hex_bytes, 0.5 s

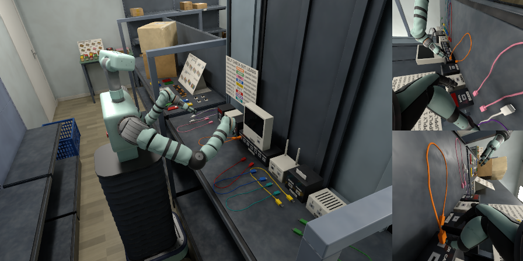R 177 803 1213, 57 79 22, -37 0 93, 14, tips 13 21 104, 13 58 106, 5 36 62. L -90 763 1470, 49 72 50, -72 0 69, 81, tips 13 10 103, 18 -89 104, 3 -90 105. Base. Camera 882, -4 53 85, 100 7 0

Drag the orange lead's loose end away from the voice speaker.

80780576A8177DB812D2E8008008008008008008008008007FE7FF804800800800000800800800800800800800800800800800800
